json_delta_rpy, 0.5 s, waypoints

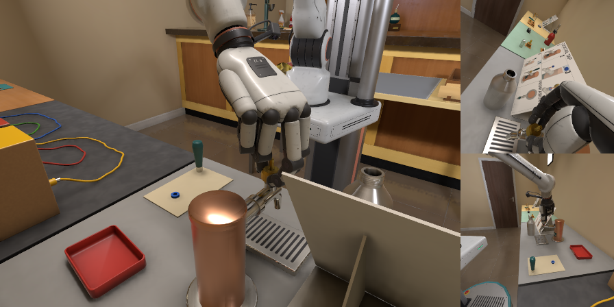R 582 349 177, 1 -1 -100, 8 100 -1, 21, tips 21 44 176, 34 86 178, 8 86 178, -14 60 80, -31 60 72. Base. Camera 888 642 415, -54 -71 -45, -79 61 -2

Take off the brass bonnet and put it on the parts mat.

{"arm": {"position": {"x": 1.8, "y": -0.5, "z": 2.1}, "rotation": {"roll": 0.2, "pitch": 0.4, "yaw": 49.5}, "grip": 0.04, "thumb": {"thumb_x": 2.3, "thumb_y": 34.9, "thumb_z": -13.0}, "index": {"index_x": -2.5, "index_y": -17.5, "index_z": -6.0}, "middle": {"middle_x": -0.4, "middle_y": -18.0, "middle_z": -8.2}, "ring": {"ring_x": -0.2, "ring_y": 0.3, "ring_z": -0.2}, "little": {"little_x": 0.5, "little_y": 0.0, "little_z": -0.2}}, "base": {"forward": -0.1, "left": -0.1, "turn_left": 0.0}}
